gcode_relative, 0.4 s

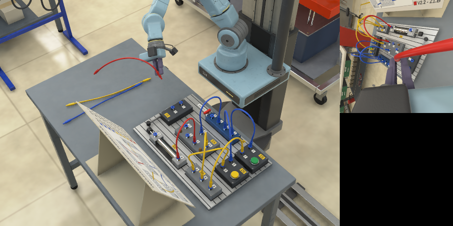R 526 85 244, 38 69 -62, 51 -71 -48, 9. Base. Camera 1201 1160 1398, -37 -56 -74, -80 60 -5

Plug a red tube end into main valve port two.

G91 G1 X8.2 Y62.1 Z-29.4 A-9.6 B-6.9 C8.9 S0.0
